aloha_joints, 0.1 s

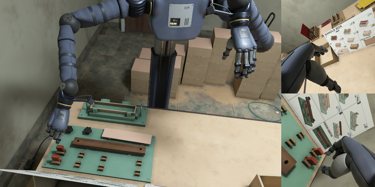R joints 62 74 -94 77 37 -27 42, 540 -604 109, 3 -35 -94, 100 -7 6, 18, tips 15 23 124, 15 70 126, 6 43 74, -10 40 66, -21 39 60. L joints 77 14 -45 97 40 -115 51, 575 61 462, 0 0 -100, -100 0 0, 96, tips 15 12 123, 21 -106 124, 4 -106 125, -13 -107 122, -28 -104 102. Torso joints 798. Base. Camera 1207 -367 902, -75 13 -65, 14 99 3
[1.339, 0.247, -0.778, 1.700, 0.697, -2.003, 0.891, 1.00, 0.015, 0.012, 0.123, 0.021, -0.106, 0.124, 0.004, -0.106, 0.125, -0.013, -0.107, 0.122, -0.028, -0.104, 0.102, 1.075, 1.292, -1.642, 1.340, 0.650, -0.468, 0.739, 0.19, 0.015, 0.023, 0.124, 0.015, 0.070, 0.126, 0.006, 0.043, 0.074, -0.010, 0.040, 0.066, -0.021, 0.039, 0.060, 0.798, 0.000, 0.000, 0.000]

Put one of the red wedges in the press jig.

[1.340, 0.248, -0.777, 1.703, 0.697, -2.004, 0.892, 1.00, 0.015, 0.012, 0.123, 0.021, -0.106, 0.124, 0.004, -0.106, 0.125, -0.013, -0.107, 0.122, -0.028, -0.104, 0.102, 1.061, 1.201, -1.619, 1.222, 0.652, -0.516, 0.793, 0.19, 0.015, 0.024, 0.124, 0.015, 0.070, 0.125, 0.006, 0.043, 0.073, -0.010, 0.040, 0.066, -0.021, 0.039, 0.059, 0.799, 0.000, 0.000, 0.000]
